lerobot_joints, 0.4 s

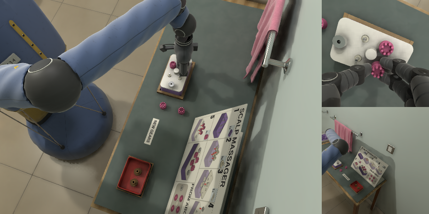R joints 118 -8 -108 85 -70 29 66, 689 288 93, 0 0 -100, -47 88 0, 11, tips 0 -17 175, 15 17 177, -15 16 177. Torso joints 480. Camera 942 -239 1114, -23 30 -93, 87 48 -5
{"j1.pos": 117.6, "j2.pos": -8.0, "j3.pos": -108.1, "j4.pos": 85.5, "j5.pos": -70.1, "j6.pos": 28.6, "j7.pos": 65.9, "grip.pos": 7, "thumb_x.pos": 0.0, "thumb_y.pos": -16.8, "thumb_z.pos": 175.4, "index_x.pos": 15.2, "index_y.pos": 17.1, "index_z.pos": 176.9, "middle_x.pos": -15.2, "middle_y.pos": 16.2, "middle_z.pos": 177.4, "t1.pos": 479.7}

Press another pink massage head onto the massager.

{"j1.pos": 117.3, "j2.pos": -8.1, "j3.pos": -108.2, "j4.pos": 85.4, "j5.pos": -69.9, "j6.pos": 28.3, "j7.pos": 66.0, "grip.pos": 0, "thumb_x.pos": 0.0, "thumb_y.pos": 3.5, "thumb_z.pos": 166.2, "index_x.pos": 15.2, "index_y.pos": -1.6, "index_z.pos": 169.1, "middle_x.pos": -15.2, "middle_y.pos": 2.3, "middle_z.pos": 172.1, "t1.pos": 479.6}
